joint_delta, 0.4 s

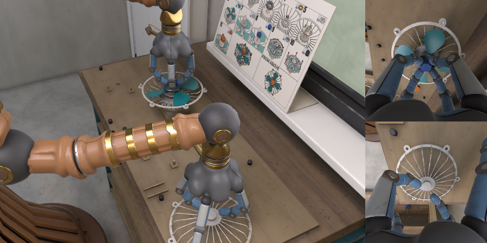R joints 76 5 -55 100 4 -103 25, 519 -436 76, 0 0 -100, 71 -70 0, 39, tips 0 -29 163, 146 0 158, 0 29 163, -143 0 160. L joints 31 44 -86 89 -136 92 119, 631 38 133, 0 0 -100, 44 90 0, 29, tips 0 24 178, 24 0 178, -1 -24 178, -24 1 178. Torso joints 573. Base. Camera 230 -881 819, 33 68 -65, 90 -43 0

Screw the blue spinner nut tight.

R500499500501499500499499t500500500i501500500m500500500r497500497 L498583412500583437084485t500492496i488501494m501513494r511499494 B500500500
